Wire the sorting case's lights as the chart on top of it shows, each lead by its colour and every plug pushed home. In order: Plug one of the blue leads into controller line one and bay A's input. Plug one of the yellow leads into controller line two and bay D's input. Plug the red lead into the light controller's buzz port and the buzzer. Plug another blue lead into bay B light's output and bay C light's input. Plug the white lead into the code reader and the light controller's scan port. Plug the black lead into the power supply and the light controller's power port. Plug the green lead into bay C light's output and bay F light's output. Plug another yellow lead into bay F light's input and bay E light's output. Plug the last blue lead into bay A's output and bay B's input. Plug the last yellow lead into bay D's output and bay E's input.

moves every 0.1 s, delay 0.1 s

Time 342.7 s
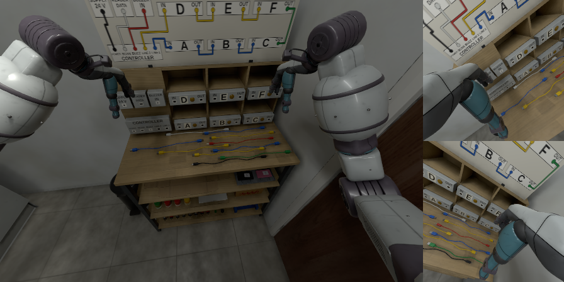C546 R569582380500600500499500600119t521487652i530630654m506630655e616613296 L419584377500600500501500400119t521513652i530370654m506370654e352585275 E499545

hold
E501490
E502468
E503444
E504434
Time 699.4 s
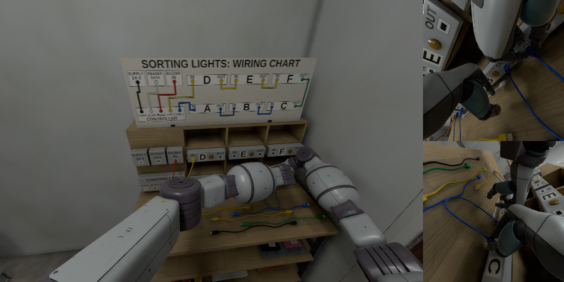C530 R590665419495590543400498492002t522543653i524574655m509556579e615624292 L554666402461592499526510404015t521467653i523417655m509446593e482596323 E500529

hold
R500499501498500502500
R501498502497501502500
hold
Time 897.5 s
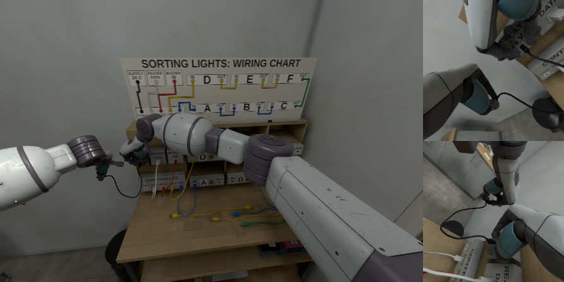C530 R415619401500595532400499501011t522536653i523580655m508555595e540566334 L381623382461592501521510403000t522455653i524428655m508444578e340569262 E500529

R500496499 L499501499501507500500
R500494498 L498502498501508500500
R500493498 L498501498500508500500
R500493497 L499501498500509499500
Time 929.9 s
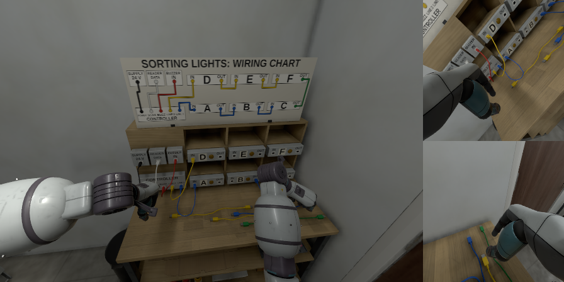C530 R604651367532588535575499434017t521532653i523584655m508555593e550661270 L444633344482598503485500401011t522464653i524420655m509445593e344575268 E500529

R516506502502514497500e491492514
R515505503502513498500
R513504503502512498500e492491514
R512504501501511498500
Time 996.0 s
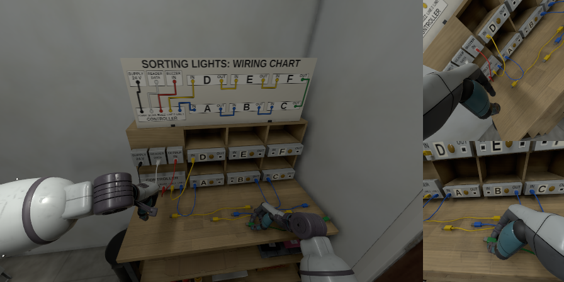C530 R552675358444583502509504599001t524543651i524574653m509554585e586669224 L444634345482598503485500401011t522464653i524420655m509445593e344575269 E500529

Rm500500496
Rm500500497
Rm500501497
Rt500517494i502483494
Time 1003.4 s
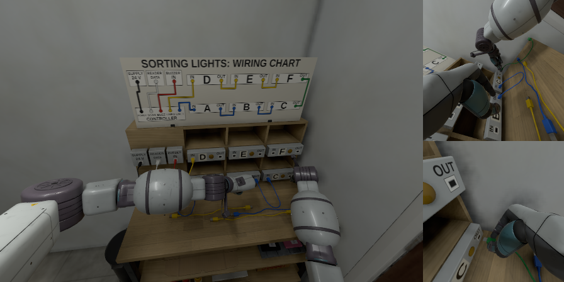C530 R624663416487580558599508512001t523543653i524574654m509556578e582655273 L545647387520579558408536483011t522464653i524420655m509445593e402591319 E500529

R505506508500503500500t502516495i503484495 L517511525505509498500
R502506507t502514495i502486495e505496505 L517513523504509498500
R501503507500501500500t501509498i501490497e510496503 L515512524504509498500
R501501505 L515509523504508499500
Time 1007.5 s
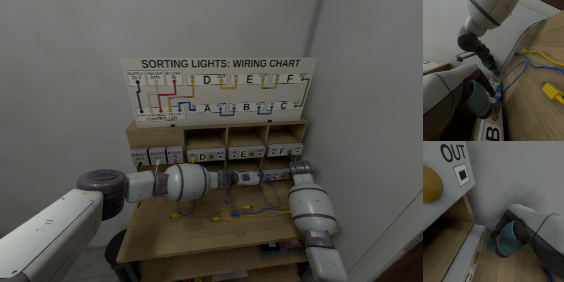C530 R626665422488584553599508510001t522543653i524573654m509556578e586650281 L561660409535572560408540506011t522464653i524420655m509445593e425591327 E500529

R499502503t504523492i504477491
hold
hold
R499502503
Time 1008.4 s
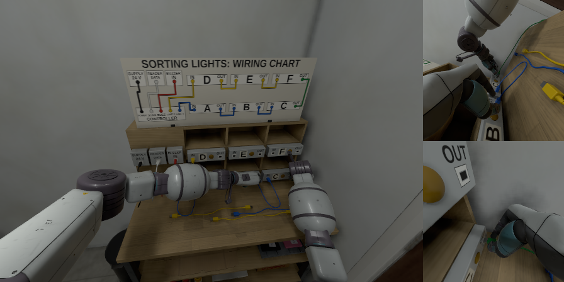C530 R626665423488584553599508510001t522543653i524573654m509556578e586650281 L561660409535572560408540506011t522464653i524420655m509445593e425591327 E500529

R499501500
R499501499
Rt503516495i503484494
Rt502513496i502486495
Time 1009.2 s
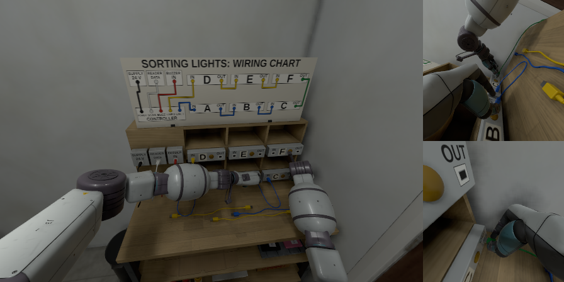C530 R626665422488584553599508510001t523543653i524573654m509556578e585650280 L561660409535572560408540506011t522464653i524420655m509445593e425591327 E500529

hold
R500500500500500499500
R500500499
R500500499500500498500
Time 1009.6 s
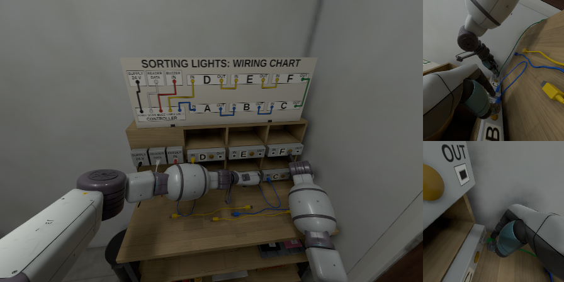C530 R626665422488584553599508510001t523543653i524573654m509556578e585650280 L561660409535572560408540506011t522464653i524420655m509445593e425591327 E500529

hold
R499500500500500498500
R499500501500500498500
hold
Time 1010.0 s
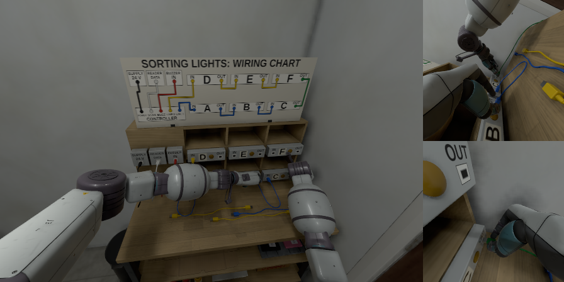C530 R626665422490584553599505510001t523543653i524573654m509556578e585650280 L561660409535572560408540506011t522464653i524420655m509445593e425591327 E500529

hold
R500500501
hold
R500500502
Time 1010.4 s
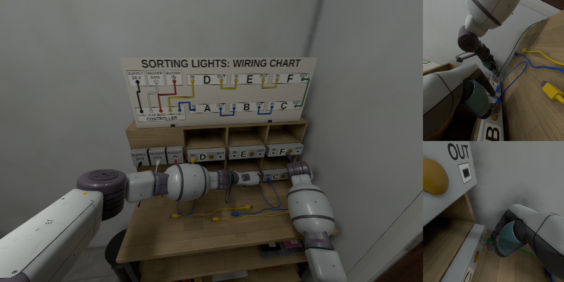C530 R626665422491584553599505510000t523543653i524572654m509556578e585650280 L561660409535572560408540506011t522464653i524420655m509445593e425591327 E500529

Rt501510497i501491497
R499500502
Rt502511497i502489497
R499501501
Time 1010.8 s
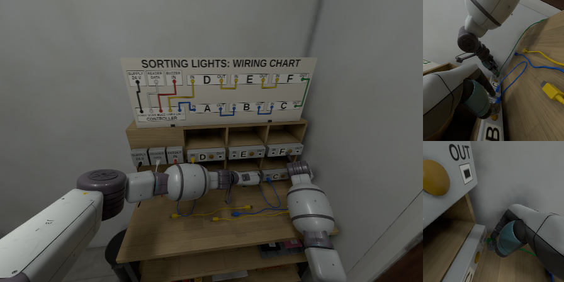C530 R626665423491584553599504510000t523544653i524572654m509556578e585650281 L561660409535572560408540506011t522464653i524420655m509445593e425591327 E500529

Rt502513496i502487496
Rt502516495i502484494
Rt503518494i503482493
Rt503524491i504476490
R499501502t504528489i505473488
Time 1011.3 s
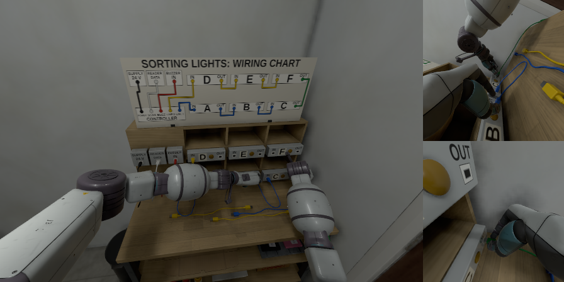C530 R626665423491584553599504510000t523545653i524572654m509556578e585650281 L561660409535572560408540506011t522464653i524420655m509445593e425591327 E500529

Rt504529488i506472487
R498501503
R498502504
hold
R499501503
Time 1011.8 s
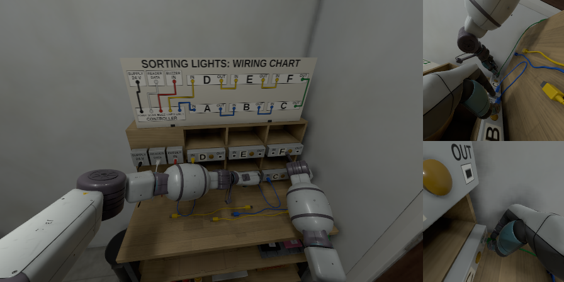C530 R625665423491584553599504510000t523545653i524572654m509556578e585650281 L561660409535572560408540506011t522464653i524420655m509445593e425591327 E500529

R499501502
hold
hold
hold
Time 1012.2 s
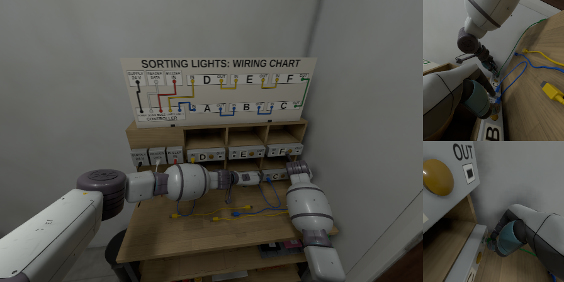C530 R625665424491584553599504510000t523545653i524572654m509556578e585649282 L561660409535572560408540506011t522464653i524420655m509445593e425591327 E500529

R499502503
hold
R498502504
R498502505
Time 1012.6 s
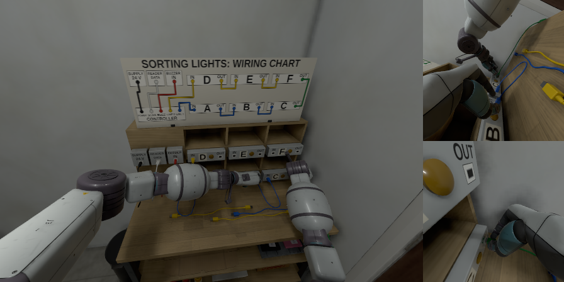C530 R626665424491584553599504510000t523545653i524572654m509556578e585649282 L561660409535572560408540506011t522464653i524420655m509445593e425591327 E500529

hold
R499502506
R498502507
hold
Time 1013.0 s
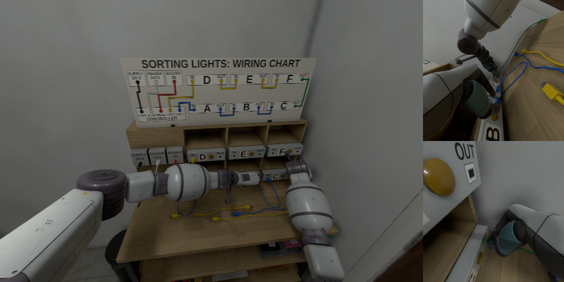C530 R626665425491584553599504510000t521546652i524572654m509556578e585649283 L561660409535572560408540506011t522464653i524420655m509445593e425591328 E500529

R497503506
hold
R498502505
hold
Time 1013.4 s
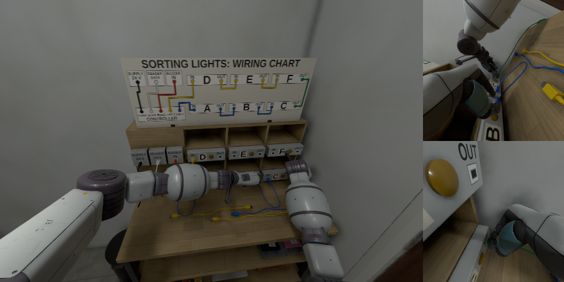C530 R625665426491584553599504510000t521546652i524572654m509556578e585648283 L561660409535572560408540506011t522464653i524420655m509445593e425591328 E500529

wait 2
R498503505
R497503506t507528489
R497503507
R497504507
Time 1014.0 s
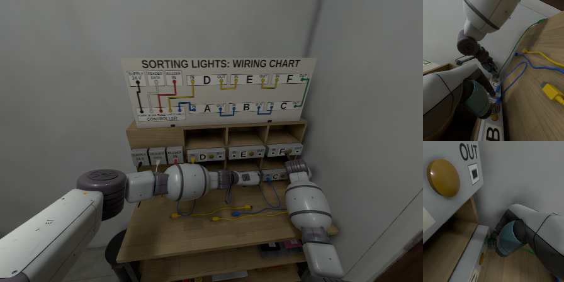C530 R625665426491584553599504510000t521546653i524572654m509556578e584648284 L561660410535572560408540506011t522464653i524420655m509445593e425591328 E500529

R497504508t503528488i505472488
hold
R497504508
hold
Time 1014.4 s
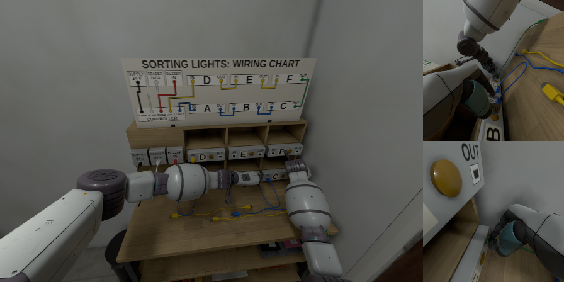C530 R625665427491584553599505509000t519547652i526573654m509556578e584648285 L561660410535572560408540506011t522464653i524420655m509445593e425591328 E500529

hold
R497504508
R497504509
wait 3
R498504507
R498504505
R499504504
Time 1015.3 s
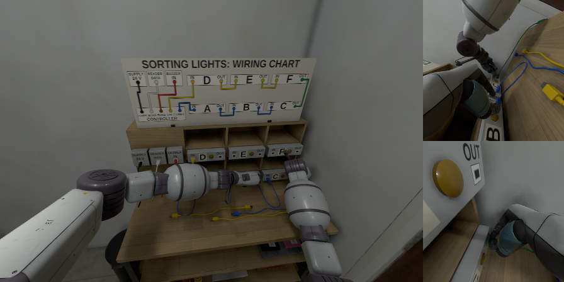C530 R625665427491584553599505509000t519547652i526573655m509556578e584648285 L561660410535572560408540506011t522464653i524420655m509445593e425591328 E500529

R499503503e505500498
R500502502
R500502502
R500502501
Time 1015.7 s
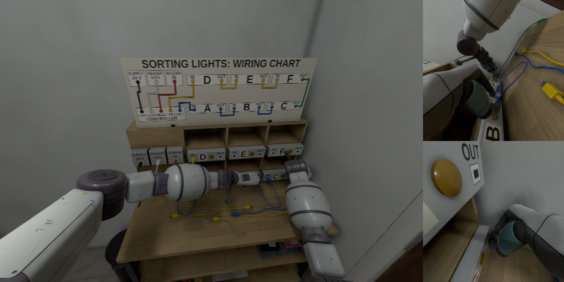C530 R625665426491584553599504509000t520547652i527573655m509556578e585648283 L561660409535572560408540506011t522464653i524420655m509445593e425591327 E500529

hold
hold
R500501501
R500501500
R500501499
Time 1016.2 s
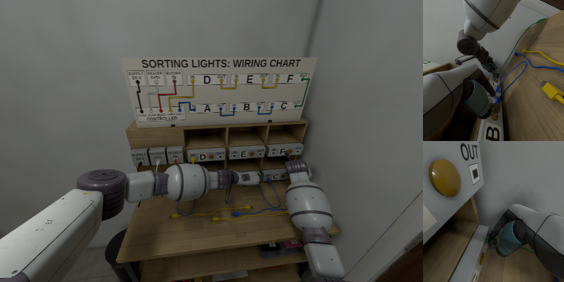C530 R625665425491584553599504510000t520547652i527573655m509556578e585648283 L561660409535572560408540506011t522464653i524420655m509445593e425591327 E500529

hold
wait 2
R500501499
hold
R500500499
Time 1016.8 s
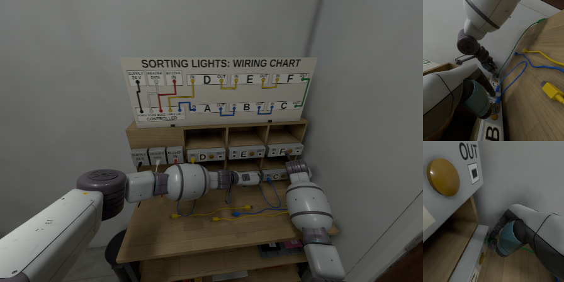C530 R625665425491584553599504510000t521547652i527573655m509556578e586648282 L561660409535572560408540506011t522464653i524420655m509445593e425591327 E500529

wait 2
Rt501514495i500485494
Rt501500500i500499500
Rt500499500i500501500
hold
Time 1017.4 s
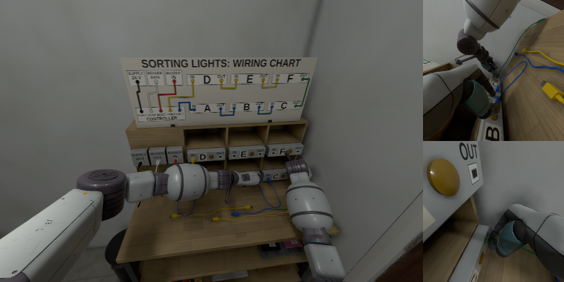C530 R625665425491584553599504510000t521545653i527574655m509556578e586648282 L561660409535572560408540506011t522464653i524420655m509445593e425591327 E500529

Rt500500499i500500499
Ri500501500
Rt500495500i500504500m500500501
Rt500491501i498507500m500499506
Ri497505500m500499507
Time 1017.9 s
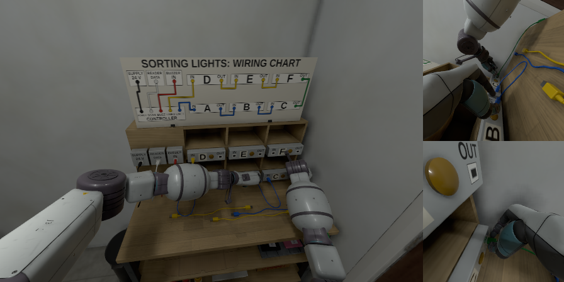C530 R625665425491584553599505510007t521540652i526579655m509556580e586649282 L561660409535572560408540506011t522464653i524420655m509445593e425591327 E500529

Rt500496501i497501500m500500507
Rm500500507
Ri499499500m500500503
Rt501500500m500500503
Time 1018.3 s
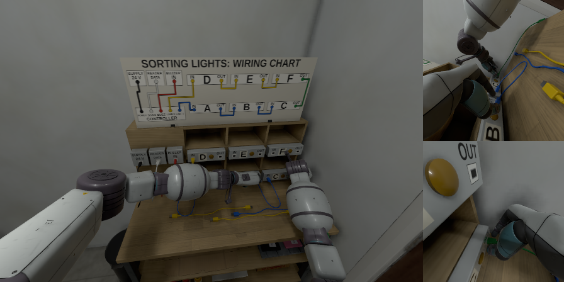C530 R625665425491584553599505510012t521536653i524580655m509555589e586649282 L561660409535572560408540506011t522464653i524420655m509445593e425591327 E500529

Rm500500503
hold
R500500499 L500499500
R500498498m500499502 L499497499
R500495497 L498494497
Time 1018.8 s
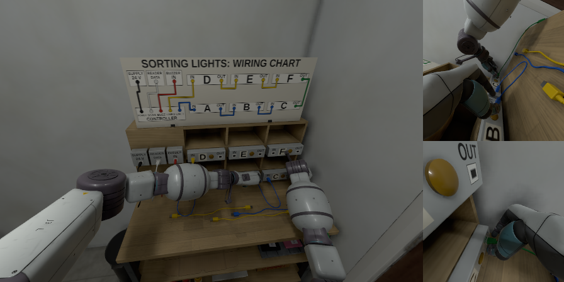C530 R625665424491584553599505510012t521536653i523580655m509555592e586649282 L561660409535572560408540506011t522464653i524420655m509445593e425591327 E500529

R500492496 L497490495
R499489494 L496486492
R499487491 L494484490
R498485488 L493485486
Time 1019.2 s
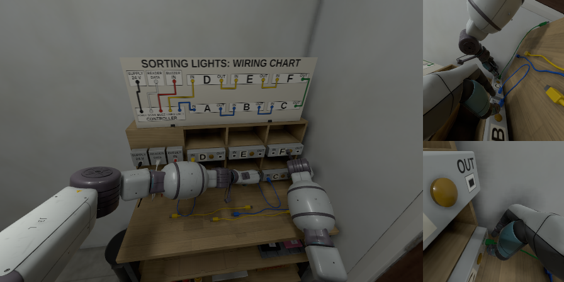C530 R625661422491584553599505510011t521536653i523580655m509554593e586649281 L559655407535572560408540506011t522464653i524420655m509445593e422589327 E500529

R496486486 L492488483
R495485484 L490490481
R494484483 L490491478
R494485484 L490492477
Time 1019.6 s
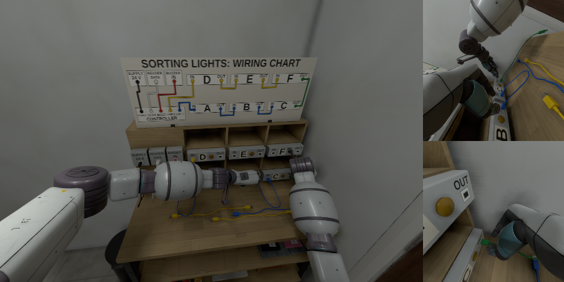C530 R623653415491584554599504510011t521536653i523580655m509554593e586652277 L555649398535572560408540505011t522464653i524420655m509445593e412587325 E500529

R494488484 L492494477500501500500
R496490485 L494495478500502500500
R497493486e504504490 L496496477500503500500
R497496487 L498497476499504500500
